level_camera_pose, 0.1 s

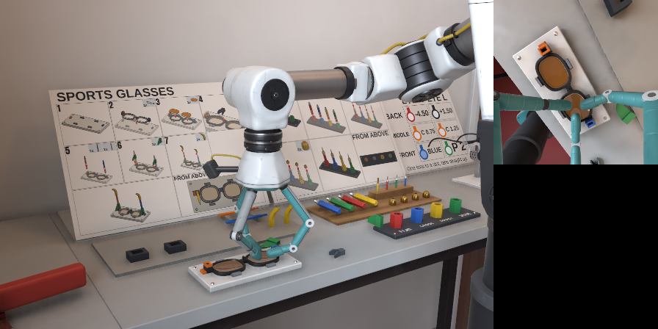R 25 373 782, 0 100 0, 50 0 87, 15, tips 0 -13 166, 12 7 166, -12 7 167. Camera 369, 0 24 97, 100 0 0
R506593446500600500550500587015t500500500i500500500m500500500

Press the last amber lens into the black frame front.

R506595446500600500550500586014t500502500i498499500m502499500
